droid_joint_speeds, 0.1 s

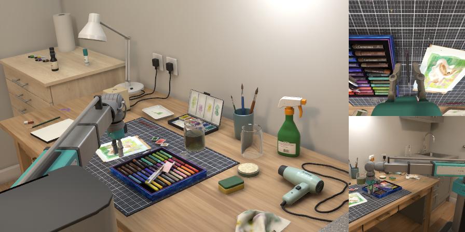R joints 47 155 146 0 -90 40, 585 -569 56, 0 0 -100, 100 5 0, 22. Torso joints 511. Camera -814 168 826, 75 -54 -38, -61 -79 -7

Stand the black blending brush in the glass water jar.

[0.00, 0.000, 0.000, 0.00, 0.00, 0.00, 0.69, -0.104]
